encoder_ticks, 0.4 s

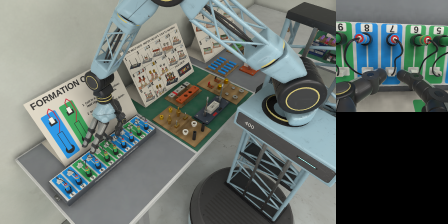R joints 50 49 -6 101 21 38 -77, 465 -504 64, 6 17 -98, 99 9 7, 16, tips 0 -21 176, 30 125 157, 0 18 178, -30 123 159. Torso joints 580. Base. Camera 779 184 915, -48 -52 -70, -74 67 1
2621,2608,1982,3197,2284,2478,1167,16,0,-21,176,30,125,157,0,18,178,-30,123,159,580,0,0,2048

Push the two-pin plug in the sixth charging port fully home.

2620,2606,1978,3176,2278,2500,1174,16,0,-22,176,30,125,157,0,18,177,-30,125,156,580,0,0,2048
